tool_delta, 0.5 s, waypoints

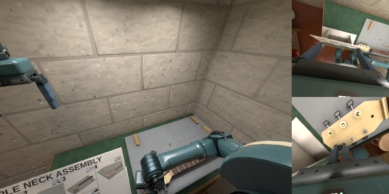R 13 583 153, -2 100 0, 100 2 1, 14. L -315 162 198, 0 100 0, 93 0 37, 110. Base. Head -22 32. Camera 650, 0 53 85, 100 0 0

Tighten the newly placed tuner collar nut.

R501498499501500616495 L500500500 B500500500
